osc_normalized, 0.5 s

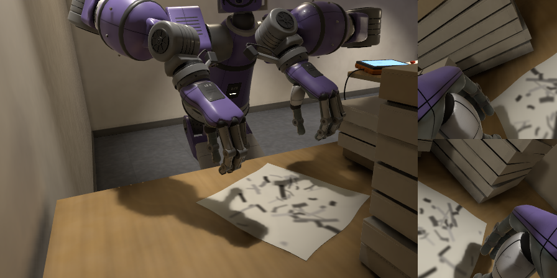R 610 -272 107, -1 -1 -100, 94 34 -1, 28, tips 15 25 124, 21 67 125, 4 69 125, -12 70 122. L 574 -67 114, 0 0 -100, -94 -35 0, 28, tips 15 -25 124, 21 -67 125, 4 -69 125, -12 -70 122. Camera 1078 -459 331, -89 30 -34, 34 94 -6

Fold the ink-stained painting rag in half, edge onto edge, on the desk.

[0.197, 0.160, -0.179, 0.009, 0.001, 0.087, 0.37, 0.000, 0.008, -0.001, 0.000, 0.000, 0.000, 0.000, 0.000, 0.000, 0.000, 0.000, 0.000, 0.005, -0.043, -0.217, -0.009, 0.006, 0.088, 0.37, 0.000, -0.008, -0.001, 0.000, 0.000, 0.000, 0.000, 0.000, 0.000, 0.000, 0.000, 0.000]
